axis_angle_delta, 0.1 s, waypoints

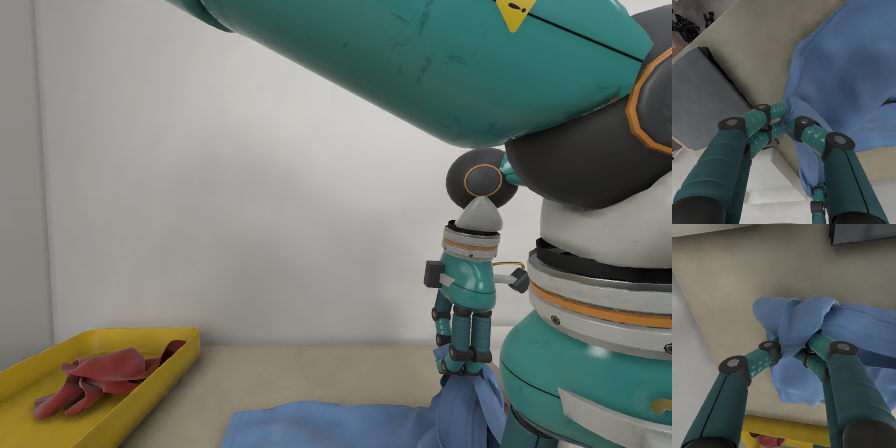R 514 -153 133, 17 5 -98, -99 0 -17, 0, tips 0 -3 145, 12 12 147, -12 11 147. L 319 -152 134, 8 -16 -98, 50 86 -10, 0, tips 0 8 145, 12 -4 145, -12 -3 146. Base. Head 0 3. Camera 199 0 327, 100 0 -5, 0 -100 0

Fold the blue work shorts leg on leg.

right position: 0.0 -4.0 -5.0; rotation: -0.45 0.89 -0.01 4.8; thumb: 0.0 2.8 -1.8; index: 0.0 -2.5 -1.3; middle: 0.0 -2.5 -1.3
left position: 0.0 -4.0 -5.0; rotation: -0.26 -0.96 -0.06 1.6; thumb: 0.0 -2.8 -1.8; index: 0.0 2.1 -1.2; middle: 0.0 2.0 -1.2
base: -0.1 0.0 0.0
head: 0.0 0.1
